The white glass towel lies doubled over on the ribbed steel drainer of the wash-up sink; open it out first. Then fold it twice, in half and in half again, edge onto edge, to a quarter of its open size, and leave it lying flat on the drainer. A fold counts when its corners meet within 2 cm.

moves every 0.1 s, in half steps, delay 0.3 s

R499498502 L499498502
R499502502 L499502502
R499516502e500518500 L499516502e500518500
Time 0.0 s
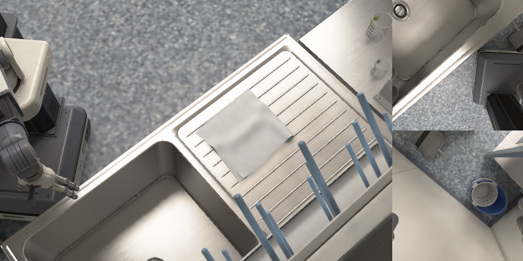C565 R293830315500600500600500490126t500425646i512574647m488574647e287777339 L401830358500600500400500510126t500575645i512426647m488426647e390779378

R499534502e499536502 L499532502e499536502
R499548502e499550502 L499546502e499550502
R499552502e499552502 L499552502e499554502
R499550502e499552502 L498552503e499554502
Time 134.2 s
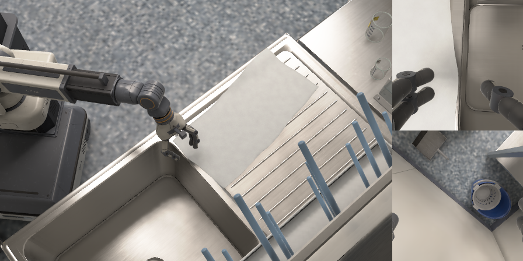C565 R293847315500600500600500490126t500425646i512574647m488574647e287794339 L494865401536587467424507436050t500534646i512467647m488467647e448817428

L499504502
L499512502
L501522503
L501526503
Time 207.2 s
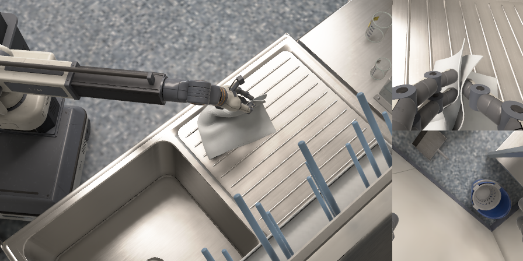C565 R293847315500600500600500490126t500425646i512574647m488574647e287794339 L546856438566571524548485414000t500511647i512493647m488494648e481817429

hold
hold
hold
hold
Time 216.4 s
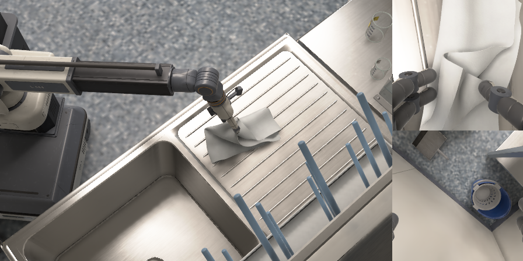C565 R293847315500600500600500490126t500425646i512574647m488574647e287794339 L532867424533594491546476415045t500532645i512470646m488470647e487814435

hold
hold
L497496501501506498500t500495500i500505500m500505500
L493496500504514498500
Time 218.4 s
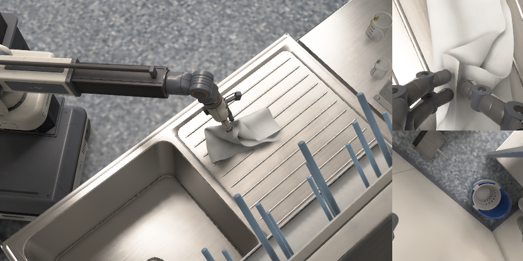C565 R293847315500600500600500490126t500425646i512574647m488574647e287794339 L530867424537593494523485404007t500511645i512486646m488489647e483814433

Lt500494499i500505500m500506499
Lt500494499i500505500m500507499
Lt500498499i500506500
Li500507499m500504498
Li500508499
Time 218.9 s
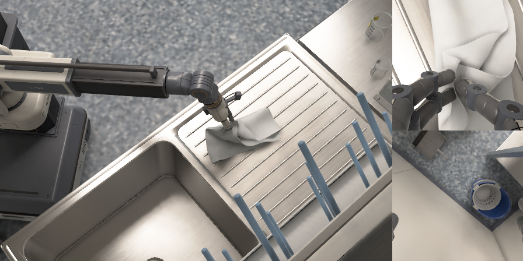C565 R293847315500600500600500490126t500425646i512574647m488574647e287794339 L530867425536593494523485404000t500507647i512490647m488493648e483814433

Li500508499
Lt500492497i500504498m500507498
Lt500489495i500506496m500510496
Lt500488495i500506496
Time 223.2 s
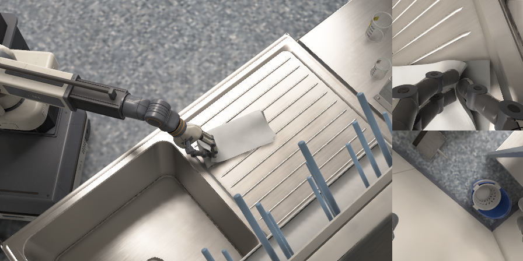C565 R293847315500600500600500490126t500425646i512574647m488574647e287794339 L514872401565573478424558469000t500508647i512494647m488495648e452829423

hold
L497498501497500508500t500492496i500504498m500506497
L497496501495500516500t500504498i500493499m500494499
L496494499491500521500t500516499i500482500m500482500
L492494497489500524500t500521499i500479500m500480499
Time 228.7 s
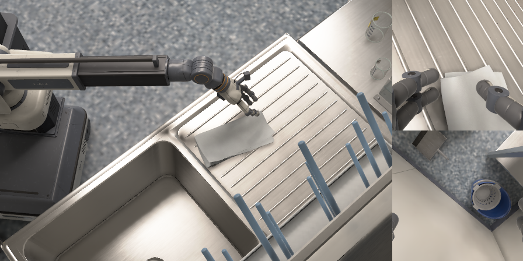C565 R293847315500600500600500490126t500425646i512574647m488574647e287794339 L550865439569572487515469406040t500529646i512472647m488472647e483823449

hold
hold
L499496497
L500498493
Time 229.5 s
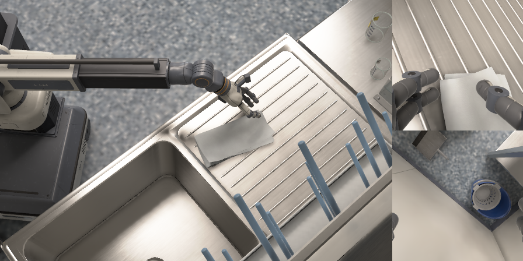C565 R293847315500600500600500490126t500425646i512574647m488574647e287794339 L551867438570571488515469406040t500529646i512472647m488472647e483825448

L504500486
L504498483
L504498483499498497500
L504498483
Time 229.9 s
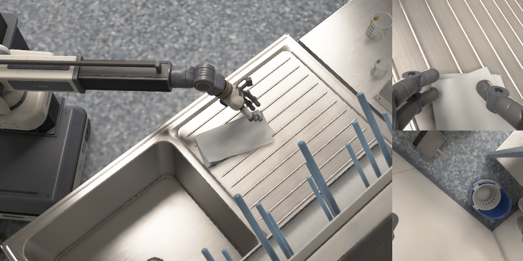C565 R293847315500600500600500490126t500425646i512574647m488574647e287794339 L553867435570571488516469406040t500529646i512472647m488472647e485826445

L504500486
L504500486501500498500
L503500485
L503500485499500497500
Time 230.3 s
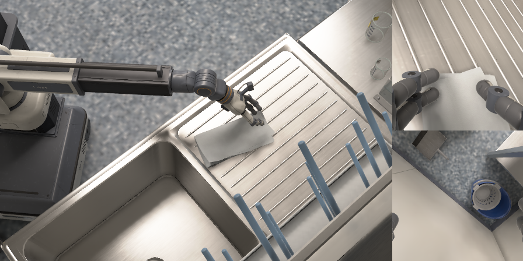C565 R293847315500600500600500490126t500425646i512574647m488574647e287794339 L554868431571570489516469406040t500529646i512472647m488472647e485827442

L502500489499500497500
L500498493
hold
L498496499
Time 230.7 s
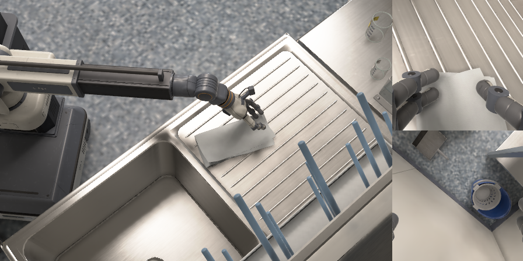C565 R293847315500600500600500490126t500425646i512574647m488574647e287794339 L555869428572569489516468406040t500529646i512472647m488472647e486828439

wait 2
L499494502501500498500t500502500i500498500m500498500
L499490502504500498500
L497490501509504497500
L496494499516508494500
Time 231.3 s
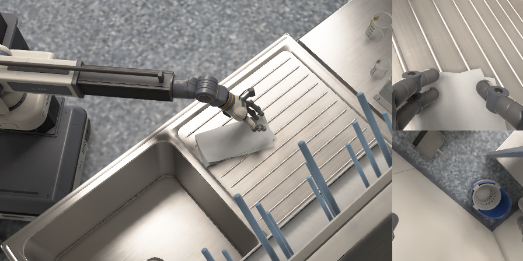C565 R293847315500600500600500490126t500425646i512574647m488574647e287794339 L555869427572569489516469406040t500529646i512472647m488472647e486828438

L494498501524512489500
L496500499528516490500
L496502499529516488500
L497504501529516488500
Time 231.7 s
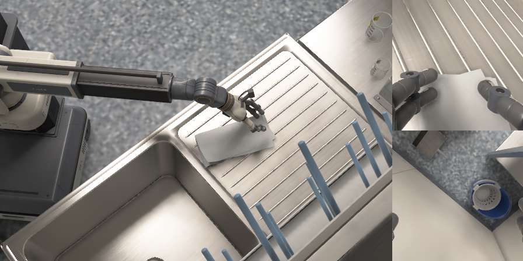C565 R293847315500600500600500490126t500425646i512574647m488574647e287794339 L555868427574567492511476403043t500531646i512470647m488470647e485828437

L496504502529514488500
L496502502529514488500
L494500501523512491500
L497500501516508494500
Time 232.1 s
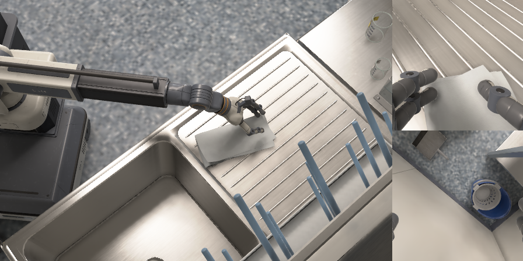C565 R293847315500600500600500490126t500425646i512574647m488574647e287794339 L555869427579562497498497400044t500531646i512470647m488470647e482832434

L497498501509504497500
hold
hold
hold
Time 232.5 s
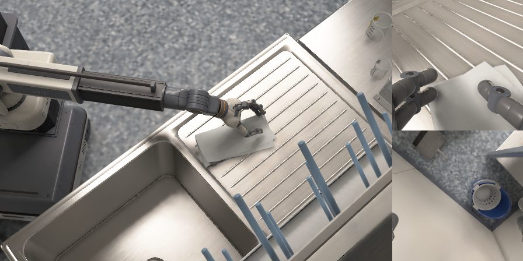C565 R293847315500600500600500490126t500425646i512574647m488574647e287794339 L555870427582557500491512401044t500531646i512470647m488470647e480835433

L500498500
hold
L499502497
L499504497497500501500
L501504496
L501504498
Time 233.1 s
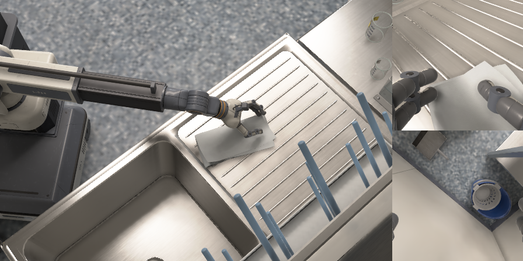C565 R293847315500600500600500490126t500425646i512574647m488574647e287794339 L555870427582557500491513401044t500531646i512470647m488470647e480835432

L499504497
L499504497498500499500
L499502497
L499502497
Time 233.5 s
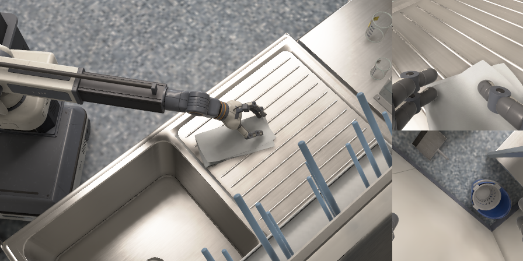C565 R293847315500600500600500490126t500425646i512574647m488574647e287794339 L555872426582557499491512401044t500531646i512470647m488470647e480837432

hold
Lm500501500
hold
hold
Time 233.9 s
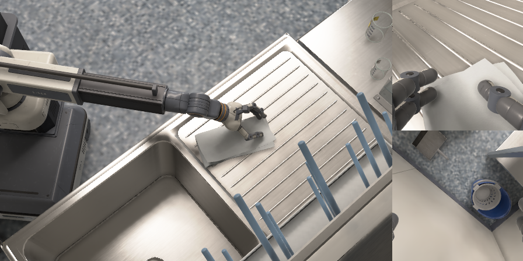C565 R293847315500600500600500490126t500425646i512574647m488574647e287794339 L555873426582557499491511401044t500531646i512470647m488470647e480838432

hold
L499498502502500501500
L499500502503500499500m500502500
L498500499506500499500
L498500499506500499500
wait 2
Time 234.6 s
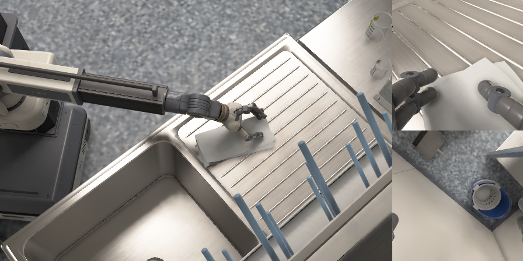C565 R293847315500600500600500490126t500425646i512574647m488574647e287794339 L555873426582557500491513401044t500531646i512470647m488470647e480838431

hold
Lt500507500i500493500m500494500
L499498497497498501500m500493500
L499498494496498499500m500492500
L499498494496498499500m500493500
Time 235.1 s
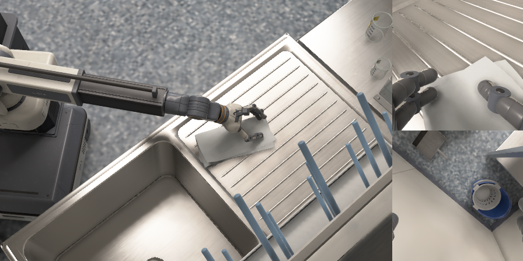C565 R293847315500600500600500490126t500425646i512574647m488574647e287794339 L555873425582557501491515402044t500531646i512470647m488470647e480838430

L498498496t500502500
L498498496497500501500t500503500
Lm500497500
Lm500498500
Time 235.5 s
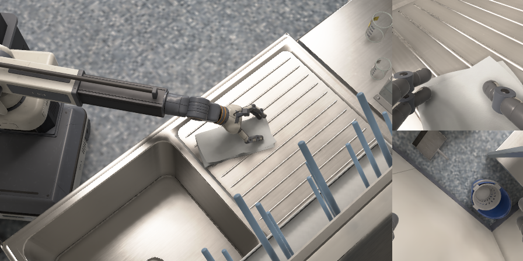C565 R293847315500600500600500490126t500425646i512574647m488574647e287794339 L555874424582557501492513401056t500536645i512464647m488463647e480839429

hold
Lm500501500
hold
hold
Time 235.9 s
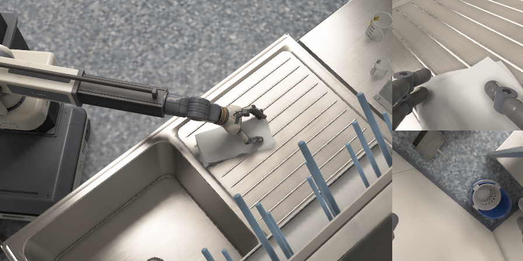C565 R293847315500600500600500490126t500425646i512574647m488574647e287794339 L555874424582557501492512401059t500538645i512464647m488461646e480838429

L498496499500498500500t500507500i500495500m500496500
L501496496497498501500m500495500
L499498494t500507500m500495500
L498498496t500505500m500496500
Lt500503500
hold
Lt500496500i500503500m500503500
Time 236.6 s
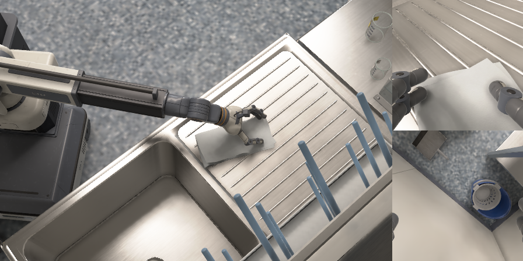C565 R293847315500600500600500490126t500425646i512574647m488574647e287794339 L555874423582557501493511401068t500544645i512460647m488458646e481838428

Lt500489499i500508499m500509500
Lt500482498i500513498m500514499
Lt500484498i500512498m500513499
Lt500490499i500509499m500511499
Lt500507501i500493501m500496501
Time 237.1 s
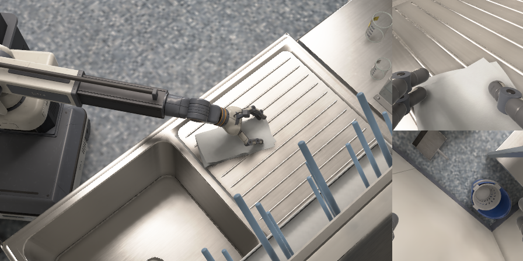C565 R293847315500600500600500490126t500425646i512574647m488574647e287794339 L555874423582557501493511401061t500540645i512463646m488460646e480838428

L498496499503498499500t500515502i500486502m500488501
L498494499507498500500m500485501
L500490500511500498500m500487500
L500486500513500499500m500495500
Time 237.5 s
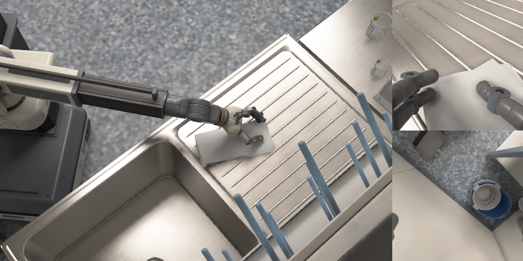C565 R293847315500600500600500490126t500425646i512574647m488574647e287794339 L555874423582557501493511401041t500529644i512472645m488469646e480838428

L497480501510500499500t500502500m500501500
L496476499t500501500m500504500
L491470503
L486466503
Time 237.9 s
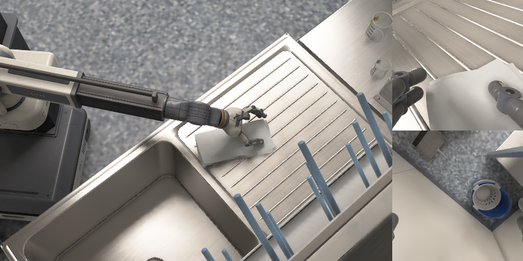C565 R293847315500600500600500490126t500425646i512574647m488574647e287794339 L555872422582557506494519402069t500542646i512459647m488454647e480838426

L485468505498500499500
L486478503
L491486503
hold
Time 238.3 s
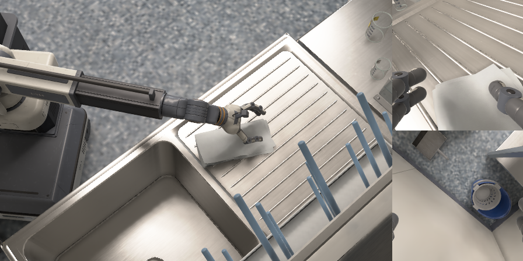C565 R293847315500600500600500490126t500425646i512574647m488574647e287794339 L554867423582556506494520402068t500543646i512458647m488458647e479833425

hold
hold
L506500499496506499500t500495500i500505500m500505500
L512502496491512499500
L520506494488518497500t500495500m500505500
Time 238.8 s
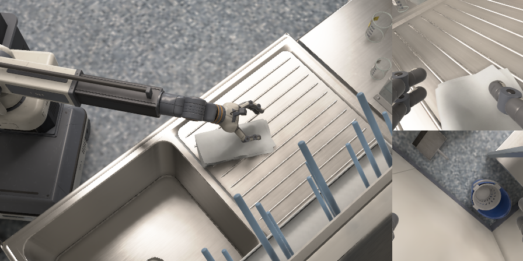C565 R293847315500600500600500490126t500425646i512574647m488574647e287794339 L552865423583556506494520402068t500543646i512458647m488458647e477831426

L525510490485524497500
L524512492485524497500t500488498i500509498m500509499
L519512496488518497500t500496499i500504499m500503499
L508510498492510497500t500501500i500500499m500501500
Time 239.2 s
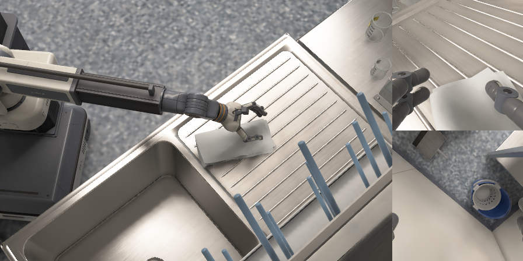C565 R293847315500600500600500490126t500425646i512574647m488574647e287794339 L555866422583556497487515402060t500539646i512462647m488462647e480833429

L502506501t500505501i500497501m500497501
L497502501
hold
hold
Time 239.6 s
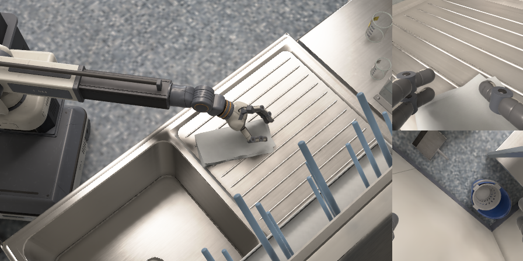C565 R293847315500600500600500490126t500425646i512574647m488574647e287794339 L559869420583553482474507404049t500533645i512467646m488467646e484836436

hold
hold
hold
L498496499
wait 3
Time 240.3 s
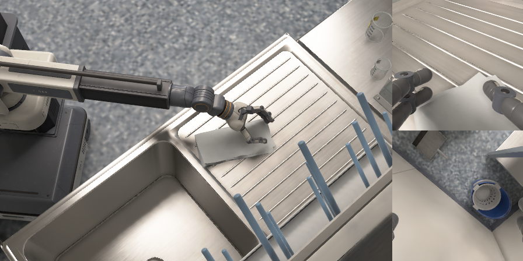C565 R293847315500600500600500490126t500425646i512574647m488574647e287794339 L559870420583553481474507404055t500536646i512465647m488464647e484837436

L499498502
L499502502498500499500
L499506502497502501500
L498508503497502501500
L498508503
L497508501
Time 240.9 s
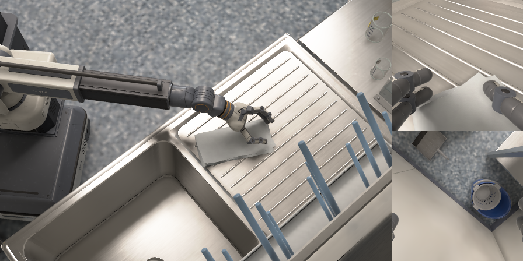C565 R293847315500600500600500490126t500425646i512574647m488574647e287794339 L559870420583553481474507404055t500536646i512465647m488464647e484838436

L498506499503498499500
L498504499504498498500
L497502501
L497500501503500499500
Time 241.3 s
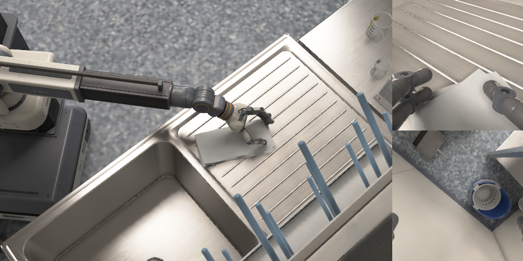C565 R293847315500600500600500490126t500425646i512574647m488574647e287794339 L559873420582553480473505404055t500536646i512465647m488464647e484840437

hold
hold
hold
L497498501
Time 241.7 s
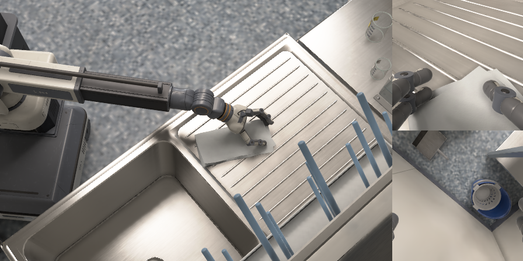C565 R293847315500600500600500490126t500425646i512574647m488574647e287794339 L559874420583553482474508404055t500536646i512465647m488464647e484841435

L497500501m500500499
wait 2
L498500499t500505500i500496500m500496500
L498498496497498501500t500510500i500492500m500491500
L497498493t500511500m500489501
L497498493t500510499m500490500
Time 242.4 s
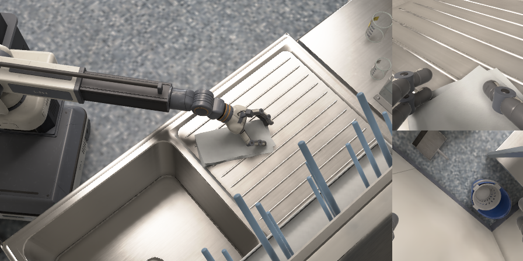C565 R293847315500600500600500490126t500425646i512574647m488574647e287794339 L559874420583553482474508404055t500536646i512465647m488464646e484841435

L498498496m500493500
L498498496t500504500
Lt500501500i500501500m500499500
Lt500492500i500505499m500506500
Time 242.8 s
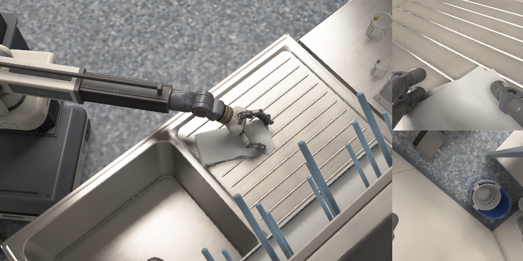C565 R293847315500600500600500490126t500425646i512574647m488574647e287794339 L559874418583553482475507403070t500545646i512458647m488457646e483841434

Lt500484499i500510499m500512500
Lt500478498i500515498m500517499
Lt500484498m500514499
Lt500491499i500509499m500511499
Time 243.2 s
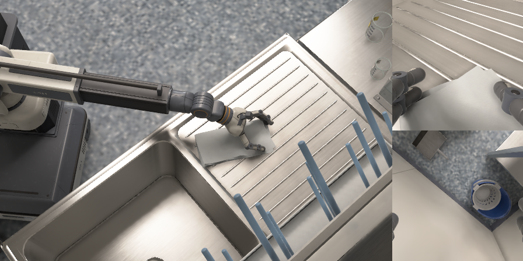C565 R293847315500600500600500490126t500425646i512574647m488574647e287794339 L559874418583553482475507403075t500547645i512458647m488453646e483841433

Li500506500m500508500
Lt500498501
Lt500500501i500502501
Lt500500501
